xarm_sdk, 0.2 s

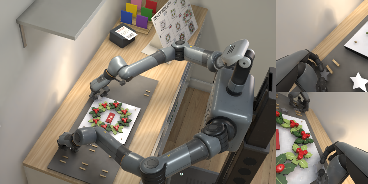R 672 -70 30, 1 -1 -100, 82 57 0, 5, tips 17 30 107, 25 59 109, 6 45 64, -14 43 57. L 700 257 12, 0 0 -100, -97 25 0, 5, tips 17 -30 107, 25 -59 109, 6 -44 72, -13 -40 65. Base. Camera 242 1154 1486, 12 -67 -73, -96 -26 7
right.set_servo_cartesian([672.2, -70.5, 29.8, 179.9, 0.7, 125.1])
right.set_gripper_position(47)
right.move_thumb(17.4, 29.8, 107.4)
right.move_index(25.0, 58.7, 108.9)
right.move_middle(5.6, 44.5, 63.8)
right.move_ring(-13.5, 42.8, 56.9)
left.set_servo_cartesian([700.2, 256.9, 12.3, 180.0, -0.2, -104.5])
left.set_gripper_position(44)
left.move_thumb(16.8, -29.7, 107.3)
left.move_index(25.0, -58.6, 108.7)
left.move_middle(5.6, -43.8, 72.4)
left.move_ring(-13.2, -40.4, 64.5)
base.move(0.0, 0.0, 0.0)

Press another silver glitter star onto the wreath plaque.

right.set_servo_cartesian([673.2, -71.3, 28.2, 180.0, 0.7, 125.1])
right.set_gripper_position(0)
right.move_thumb(17.9, 32.8, 106.4)
right.move_index(25.0, 56.2, 107.9)
right.move_middle(5.6, 44.5, 63.6)
right.move_ring(-13.4, 42.8, 57.1)
left.set_servo_cartesian([701.2, 256.2, 17.1, 179.9, -0.2, -104.5])
left.set_gripper_position(0)
left.move_thumb(17.9, -36.7, 105.3)
left.move_index(24.0, -51.7, 105.7)
left.move_middle(5.6, -43.8, 69.5)
left.move_ring(-13.2, -40.4, 61.6)
base.move(0.1, 0.0, 0.0)
